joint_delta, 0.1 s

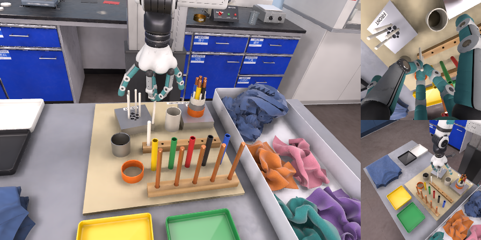R joints 11 33 128 1 19 -20, 450 -72 182, 0 1 -100, 99 14 0, 2, tips 0 -8 147, 89 -29 145, 6 8 147, -5 7 147, -89 -29 145. Torso joints 884. Camera 995 -156 548, -74 23 -63, 21 97 11

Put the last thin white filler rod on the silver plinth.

R538492523500486448498t500513492i500500500m493489492r507491493l500500500
